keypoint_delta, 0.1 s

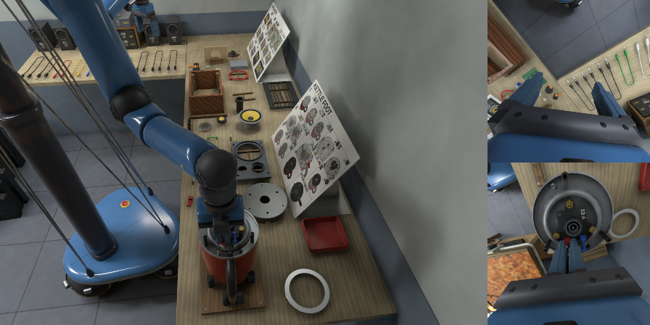R -49 621 383, 0 100 0, 100 0 9, 9. L -445 571 1440, 0 100 0, -80 0 60, 94. Base. Camera 841, 0 70 71, 100 0 0

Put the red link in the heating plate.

R501501500509499501492500499 L501500499501499501501500501 B500500500
